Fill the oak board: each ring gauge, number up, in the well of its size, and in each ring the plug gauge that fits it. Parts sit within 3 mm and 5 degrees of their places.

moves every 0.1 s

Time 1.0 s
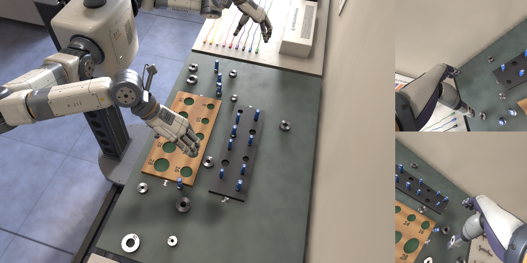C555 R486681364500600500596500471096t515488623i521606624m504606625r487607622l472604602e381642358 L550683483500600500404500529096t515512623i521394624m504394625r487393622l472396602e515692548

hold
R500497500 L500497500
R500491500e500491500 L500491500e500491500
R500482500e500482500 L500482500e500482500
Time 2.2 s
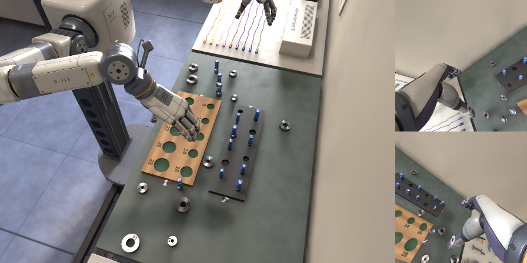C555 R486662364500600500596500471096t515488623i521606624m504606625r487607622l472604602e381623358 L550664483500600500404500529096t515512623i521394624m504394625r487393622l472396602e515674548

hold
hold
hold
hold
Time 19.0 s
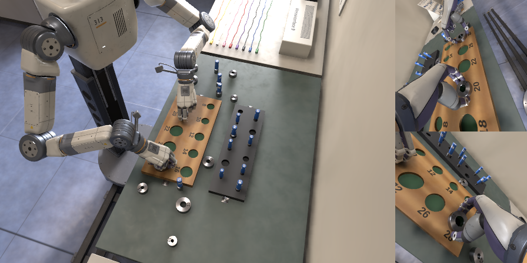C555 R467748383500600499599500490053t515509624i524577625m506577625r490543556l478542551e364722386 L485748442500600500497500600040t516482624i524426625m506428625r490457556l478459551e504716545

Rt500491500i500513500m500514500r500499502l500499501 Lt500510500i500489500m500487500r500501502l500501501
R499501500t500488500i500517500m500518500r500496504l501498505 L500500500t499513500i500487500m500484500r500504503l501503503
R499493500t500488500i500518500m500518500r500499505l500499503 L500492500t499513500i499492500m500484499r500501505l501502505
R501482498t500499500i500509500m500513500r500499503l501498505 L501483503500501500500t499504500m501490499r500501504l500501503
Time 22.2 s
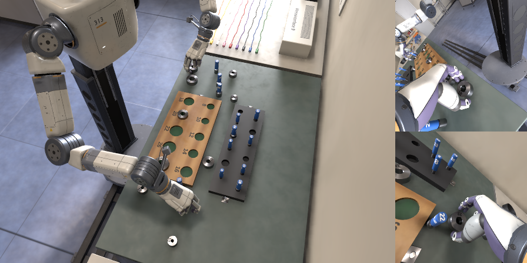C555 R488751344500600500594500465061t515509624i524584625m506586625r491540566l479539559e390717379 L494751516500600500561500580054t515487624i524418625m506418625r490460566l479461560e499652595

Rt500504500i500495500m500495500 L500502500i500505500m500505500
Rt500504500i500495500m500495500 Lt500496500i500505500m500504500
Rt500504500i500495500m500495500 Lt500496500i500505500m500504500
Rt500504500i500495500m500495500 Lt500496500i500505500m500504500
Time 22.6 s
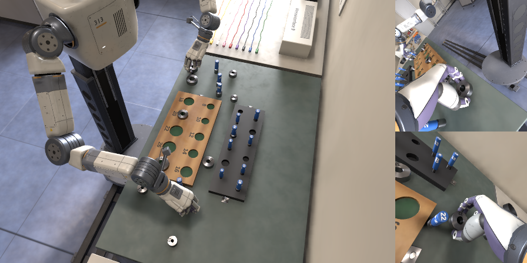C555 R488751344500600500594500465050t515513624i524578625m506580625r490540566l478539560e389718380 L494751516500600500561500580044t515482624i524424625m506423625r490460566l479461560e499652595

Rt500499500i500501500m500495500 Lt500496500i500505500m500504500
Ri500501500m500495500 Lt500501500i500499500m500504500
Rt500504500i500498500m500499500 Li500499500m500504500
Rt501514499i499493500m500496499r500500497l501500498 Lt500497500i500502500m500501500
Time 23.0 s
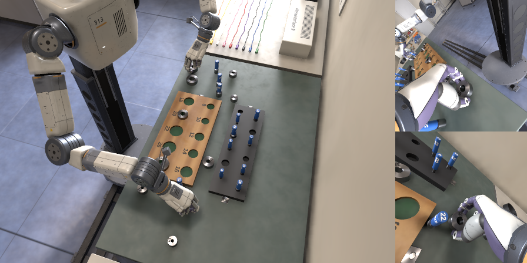C555 R488751344500600500594500465049t515513624i524577625m506577625r490540566l478539560e389718380 L494751516500600500561500580042t515483624i524425626m506427625r490460566l479461560e499652595

Rt501522497i499490499m500493498 Lt501488498i500507499m500504499r500500498l500500498
Rt501522496i499490498m500492497r500500497l501500497 Lt501481496i499510498m500507497r500500497l501500497
Rt501522496i499488498m500490498r500500497 Lt501485497i499508498m500506498
R500495499r500500497l501500498 L500496500r500500497l501499497
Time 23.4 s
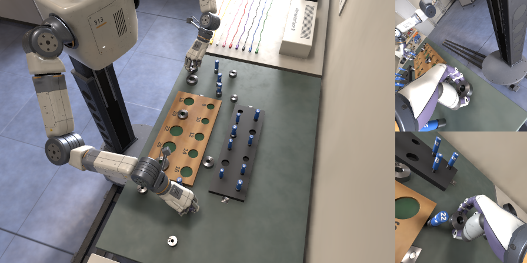C555 R488751344500600500594500465046t515515624i524576625m506577625r490540562l479539556e389718380 L494751516500600500561500580038t515480624i524427625m506428625r490460563l479461557e499652595

R500486500t502521496m500490498r500500497l500500498 L499486500r500500497
R500472502r500500497l500500498 L499476492500498500500l500500498
R498457507500499500500 L498470477500493500500r500500497l500500498
R497451517500497500500r500501497l500501498 L497472461500488500500t501485497i499508499m500507498l500500498
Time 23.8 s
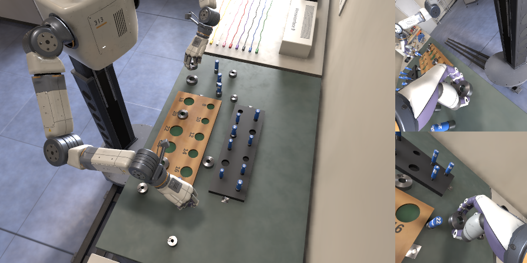C555 R488739346500600500594500466046t515515624i524576626m506576625r490540559l479539554e390715377 L494742510500600500555500583038t515480624i524427625m506428625r490460560l479460554e498649595

R497455530500493500500 L496479450500485500500t501482496i499509498r500499497l500499498
R496468542500491501500 L495487445499484500500t502480496i499511498m500508498l500499498
R494483551500489501500r500501499l500501498 L495492443499483500500
R493494557501488500500 L496496443500482500500r499499498l500499499e516570470
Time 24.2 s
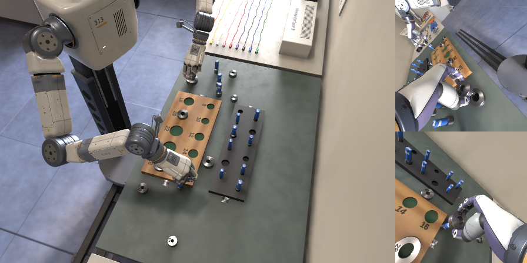C555 R486728364500600499598500478046t515516624i524576626m506576625r490541557l478541552e389714376 L492737487500600500536500593038t515480624i524427625m506428625r490459557l478459552e503668590

R492500559501487500500 L495500441500482500500m500509497l500499499e516571460
R493500558501487500500r499501499l500501499 L496504444500483500500
R493500559501487500500 L496508448499484500500r500498499
R493501559501487500500 L497511461499487500500
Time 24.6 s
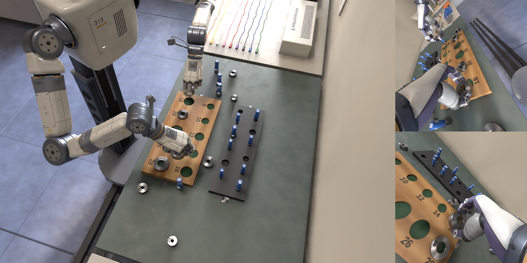C555 R483728387500600500600500496046t515516624i524576626m506576625r490542556l478542551e387719380 L491740465500600500513500599038t515480624i524427625m506428625r490458556l478458551e508695572

R493503559500487500500 L497515477500492500500
R493507558500488500500 L498514491
R493512556500488500500
R494518552501489501500
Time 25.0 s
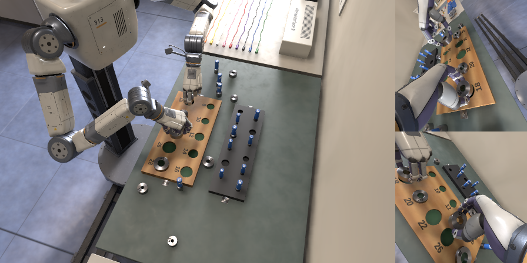C555 R480732411500600499599500514046t515516624i524576626m506576625r490542556l478542551e387723386 L490744461500600500509500600038t515480624i524427625m506428625r490457556l478458551e507703566

R495524544501491501500
R496527532501493500500
R497525517
R498517506
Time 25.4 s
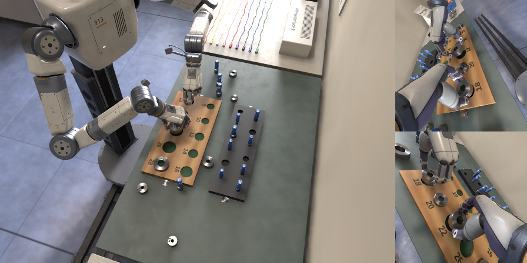C555 R479743422500600500598500522046t515516624i524576626m506576625r490542556l478542551e385728392 L490744461500600500509500600038t515480624i524427625m506428625r490457556l478458551e507702566

R499508501
hold
hold
hold
R501501500497499506500 L500502500507500499500
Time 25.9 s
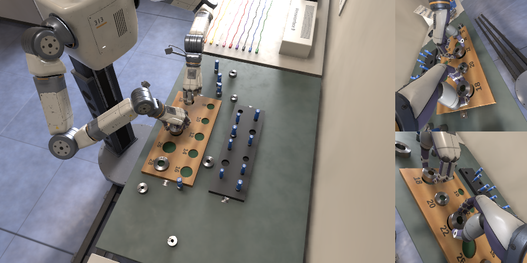C555 R478744422500600500598500522046t515516624i524576626m506576625r490542556l478542551e384728392 L490744461500600500509500600038t515480624i524427625m506428625r490457556l478458551e507702566

R502503500495499512500 L501504499513500499500
R502504500496500510500 L501505498511500500500
R502505499 L501505498
R502503501 L499503498
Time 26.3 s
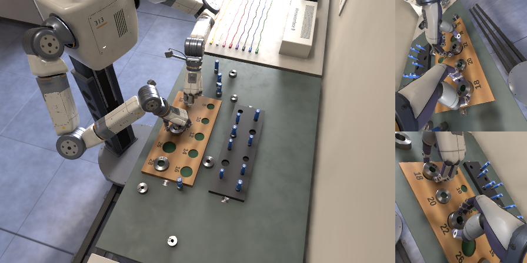C555 R479746422488599496597512522046t515516624i524576626m506576625r490542556l478542551e390727392 L491746461500599513509487599038t515480624i524427625m506428625r490457556l478458551e509705559

R503500502 L498500496
R503500501501500498500 L499500497497500500500
R501502500501500496500 L501502499495500500500
R498503499502500492500 L501503503491500500500
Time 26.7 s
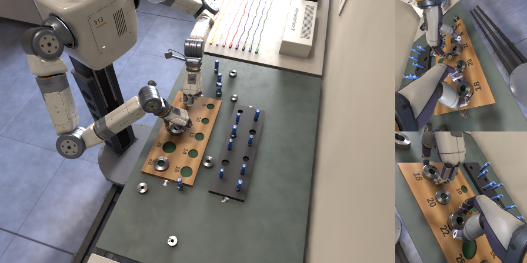C555 R480747422491599496597510522046t515514624i524575626m506575625r490542556l478542551e390728392 L491747460500600510509490599038t515481624i524428625m506429625r490457556l478458551e508705560

R496503499502500490500 L500503505489500501500m500507498
R496502499501500492500 L500502504492500501500
L500501502
hold
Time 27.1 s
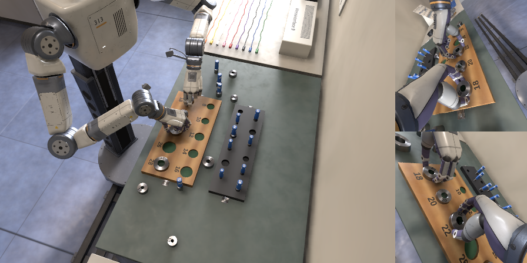C555 R479748422501600498598500522046t515515624i524575626m506575625r490542556l478542551e382729393 L491748461499600499509501600038t515480624i524427625m506428625r490457556l478458551e506703567

hold
hold
R500501500t500517497i499492498m500494498r500501500 L500501500t501485497i499508499m500506499
R500502500t500506500i500497500m500498500 L500502500t500495499i500503499m500502499
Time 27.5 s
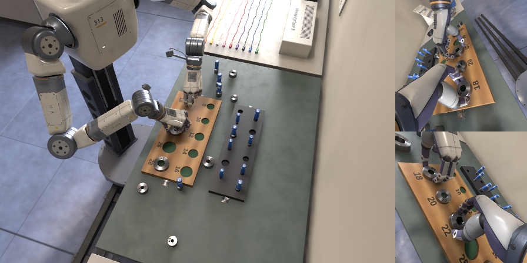C555 R479748422501600498598500522046t515514624i524576625m506576625r490542556l478542551e382729393 L491748461499600500509501600038t515480624i524427626m507428625r490457556l478458551e506703567

Rt500499500i500501500m500501500r500499500 Lt500501500i500499500m500499500
Rt500497500i500503500m500503500r500499500 Lt500503500i500497500m500497500
Rt500495500i500505500m500505500 Lt500506500i500495500m500496500
R500501500t500487500i500516500m500514500r500499504l500498503 L500501501t500514500i499488500m500487500r500502504l501502502
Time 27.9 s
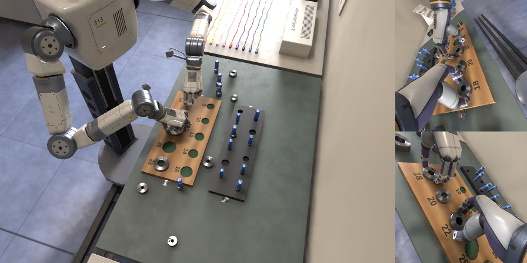C555 R479748422501600498598500522053t515511625i524579625m506580625r490542556l478542551e382729393 L491748461499600500509500600045t515483624i524422626m507424625r490457556l478458551e506703567

R500496500t500486500i499517500 L500494501t500515500i499487500m500489500r500501504l501503503
R500490500t500492499i499515499m500511499r500499507l501498506 L500485503t500513500i499493500r500502507l501502506
R500484500t500501499i500503499m500503499l501499503 L501478513500504500500t500502500i500499500r500500504
R500482500t500504500i500497500m500499500r500500504 L502476525500509500500t500502500i500497500m500495500r500500503l500500503
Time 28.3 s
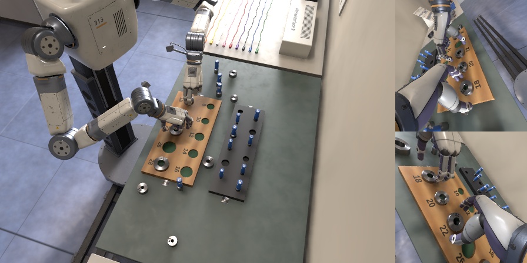C555 R479743422501600498598500522076t515502624i523594625m506592625r490540563l478539556e384728392 L491742465499600500512500599068t515496624i524413626m507414625r490459563l479461557e507700568

R500487501i500495500r500500502l500500502 L503481538500514500500r500500502l500500502
Rr500500502 L503489547500517500500r500500502l500500502
R500499501 L503497550500518500500
Rr500500501l501500502 L504502549500518500500r500501501
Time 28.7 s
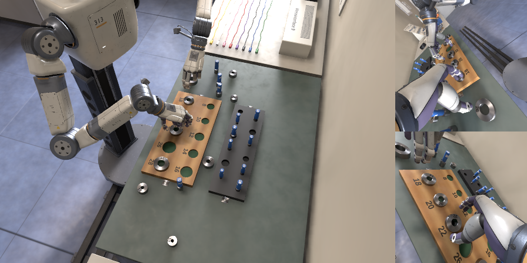C555 R479741422501600498598500522071t515504624i523590625m506590625r490540565l478539558e385727391 L492738483500600500535500594073t515497624i523410626m507410625r490459565l479461559e506680584

L504508543500515500500r500501501
L503513536500513500500
L501515522501508500500r500500501
L501515510501504500500
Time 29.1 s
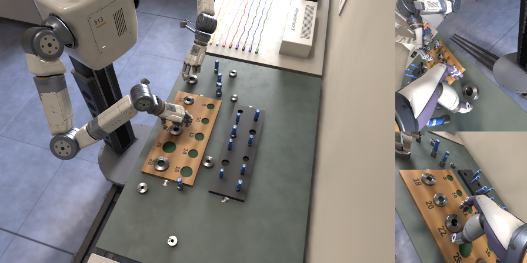C555 R479741422501600498598500522071t515504624i523590625m506590625r490540566l479539559e385727391 L493742496500600500549500587073t515498624i523410626m507410625r490460566l479461559e502665591

L501510502
hold
hold
hold
L500506500
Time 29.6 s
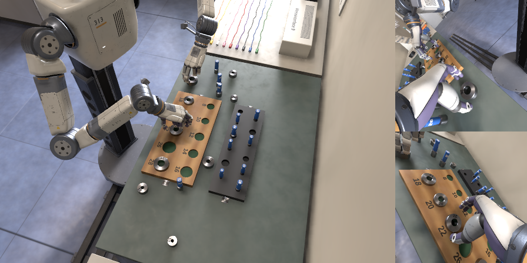C555 R479741422501600498598500522071t515504624i523590625m506590625r490540566l479539559e385727391 L493744496500600500549500587073t515498624i523410626m507410625r490460566l479461559e502667591

L500512499t500497500i500503500m500503500
L500515500t500494500i500502500r500500499
L500513500t500495500i500503500m500504500r500501500
L500510500t500495500i500504500m500505500
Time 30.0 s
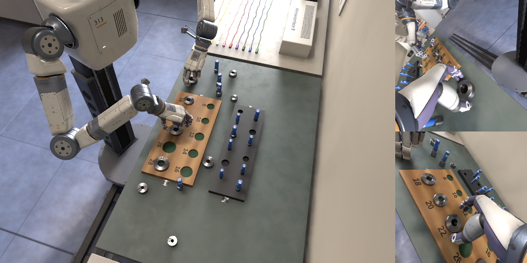C555 R479741422501600498598500522071t515504624i523590625m506590625r490540566l479539559e385727391 L493750496500600500549500587065t515493624i523412626m507413625r490460566l479461559e502670590

L500508500t500495500m500505500
Li500504500m500505500
Lt500496500i500504500m500505500r500499500
Lt500496500i500504500m500505500
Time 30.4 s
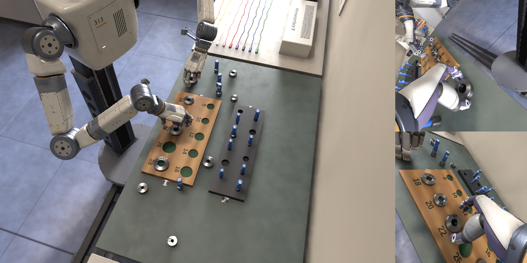C555 R479741422501600498598500522071t515504624i523590625m506590625r490540566l479539559e385727391 L493751496500600500549500587054t515488624i523418626m507420625r490460566l479461559e502671590

Lt500496500i500505500m500505500
Lt500496500i500505500m500505500
R500500499t500504500i500494501m500495500 L500500500t500496500i500505500m499500500
R500498491501502500500t500510500i500493501 Lt500501500i500505500m500499500
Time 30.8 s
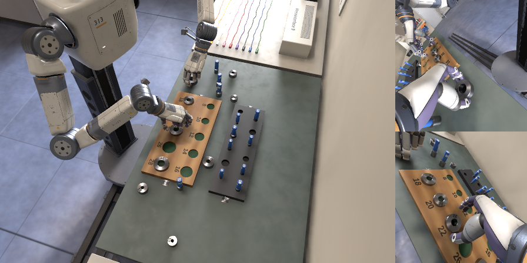C555 R479741422501600498598500522066t515506624i523587625m506587625r490540566l479539559e385727391 L493751496500600500549500587049t515486625i524422626m506422625r490460566l479461559e502671590

R500495480501504500500t500505500m500495500 Lt500494499i500503499m500504499
R501491466500507500500t500504500i500496500m500495500 Lt501486498i499506499m500508498r500500497l500500498
R501489454500509500500t500500499i500501500m500499500e495492488 Lt501478496i499509498m500511497l501500497
R501487446500511500500t500507500i500498500m500497500r500500499l500500499 Lm500509498r500500497
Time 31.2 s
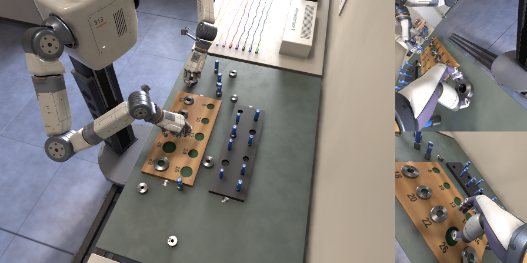C555 R479738409500600498599500513057t515511624i523582626m506583625r490540566l479539559e384725387 L493751496500600500549500587046t515484624i523423625m506423625r490460564l479461557e502671590

R500488444500512500500t500501500i500499500r500500501l500499500 Li499510499m500510498r500500497l501499497
R501488443500512500500t500509500i500494499m500494499r500500499l500500499 Lr500500497
R501490442500512500500t500502500i500499500m500499500r500500501l500500501 L500499500r500500497l500500498
R501492442500512500500t500499500 L500492499t502479496r500500497l500500498
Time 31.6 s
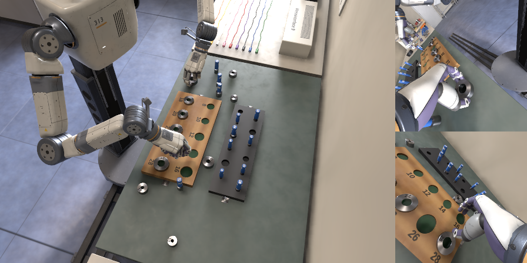C555 R480733383500600499600500494047t515517624i523580625m506579625r490540566l479539559e382720381 L493751496500600500549500587046t515484624i524423626m506423625r490460560l479460554e502671590

R501493442500513500500 L499482498
R500495441500513500500 L497474486500498500500i499510498r500499497l500499498
R500498442500512500500 L493471472500496500500
R501501441500512500500t500499500 L490474458500494500500
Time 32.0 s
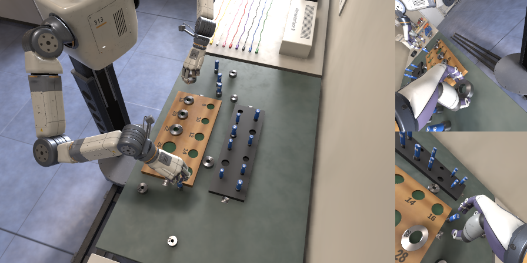C555 R480731360500600500597500477052t515514624i523581626m506580625r490540567l479539560e382715376 L491741488500600500546500589046t515484624i524423625m506423625r490459557l479459552e504672589

R501502441500512500500 L489480451500493500500r499499499l500499499
R501504441499513500500 L489485447500492500500
R501506441499513500500 L489489447500492500500
R501509442499512499500 L488492446500492500500r500498499
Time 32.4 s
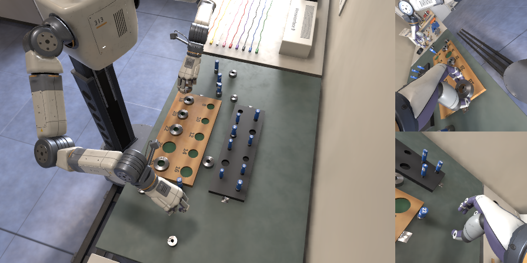C555 R480733335499600500592501460052t515514624i523581626m506580625r490540567l479539560e385711373 L487736467500600501536500593046t515484624i524423625m506423625r490458556l478458551e509693572

R501512444500512499500 L487493446499493500500e510537440
R500516449500511500500 L487495447499493500500
R500520456499510500500 L488496446500492500500
R501521472499506500500 L488498447500492500500
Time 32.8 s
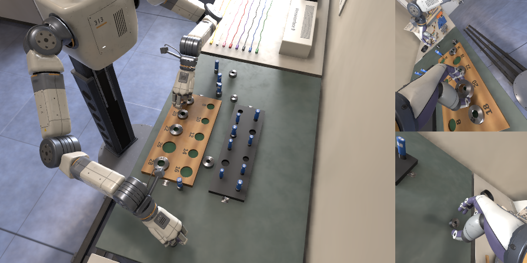C555 R481740316499600501585501447052t515514624i523581626m506580625r490540567l479539560e392707371 L482734445500600501526500597046t515484624i524423625m506423625r490457556l478458551e512707547

R501520487 L487499446499492500500
R500513496 L487501446499493500500
L488503447499493499500
L488505448500492499500
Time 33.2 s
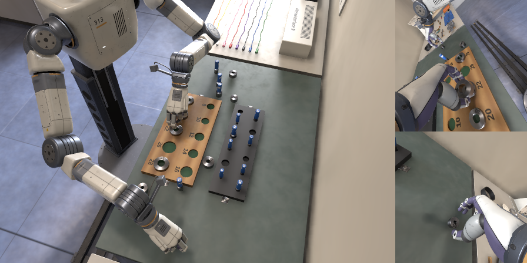C555 R481744313499600501584501446052t515514624i523581626m506580625r490540567l479539560e393708371 L478735425500600500517500599046t515484624i524423625m506423625r490457556l478458551e509714522

L488507448500492500500
L489510452499493500500
L491512459499494500500
R500500501 L494515473
